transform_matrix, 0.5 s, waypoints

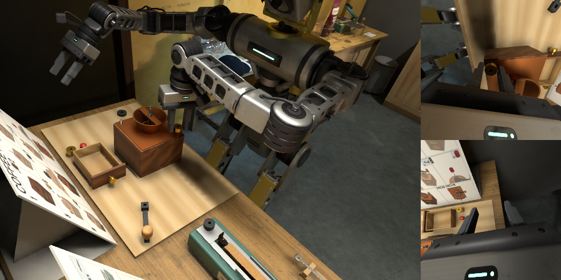R 522 -382 167, 67 0 -74, 0 -100 0, 58. L 360 -50 130, 0 0 -100, 94 -35 0, 31. Base. Camera 854 452 643, -63 -49 -61, -70 70 16
right matrix: 0.738 0.004 0.675 0.522 0.003 -1.000 0.003 -0.382 0.675 -0.001 -0.738 0.167; gripper: 0.058
left matrix: 0.353 0.936 0.002 0.360 0.936 -0.353 -0.003 -0.050 -0.002 0.003 -1.000 0.130; gripper: 0.031
base: 0.000 0.000 0.000

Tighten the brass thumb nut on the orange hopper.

left matrix: 0.557 0.831 0.002 0.360 0.831 -0.557 -0.003 -0.050 -0.001 0.003 -1.000 0.130; gripper: 0.000
